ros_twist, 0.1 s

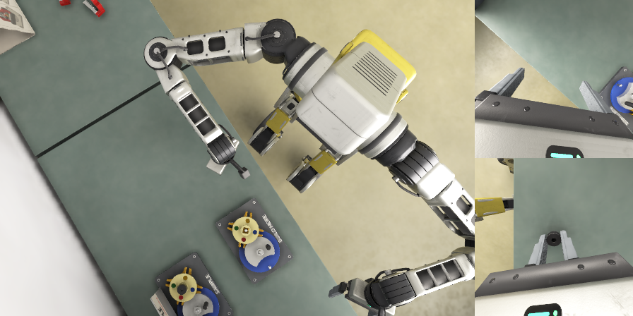R 338 -141 33, 0 0 -100, 97 24 0, 27. L 391 406 124, 42 13 -90, 29 -96 0, 110. Base. Camera 416 -24 1115, -10 -8 -99, -69 72 1

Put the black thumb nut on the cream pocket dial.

right_twist: {linear: {x: 0.057, y: 0.097, z: 0.050}, angular: {x: 0.00, y: 0.00, z: 1.10}}
right_gripper: {position: 0.017}
left_twist: {linear: {x: 0.000, y: 0.000, z: 0.000}, angular: {x: 0.00, y: 0.00, z: 0.00}}
left_gripper: {position: 0.110}
cmd_vel: {linear: {x: 0.000, y: 0.000}, angular: {z: 0.00}}
